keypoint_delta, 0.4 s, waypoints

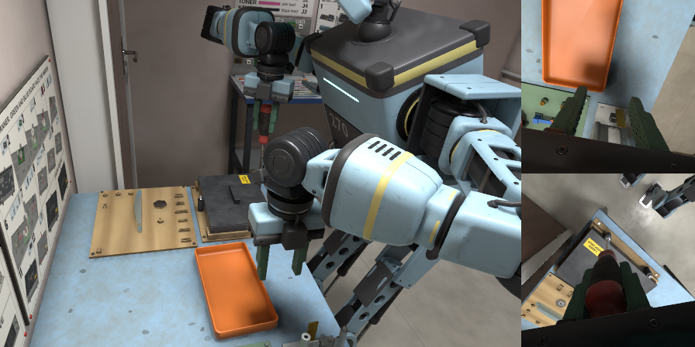R 41 354 888, -2 100 -3, 94 1 -33, 29. L 71 440 478, 0 100 0, 96 0 28, 50. Base. Camera 1399, 4 48 88, 100 -9 0

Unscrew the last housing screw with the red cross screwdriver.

R498495498536500507463500504 L500500500 B500500500
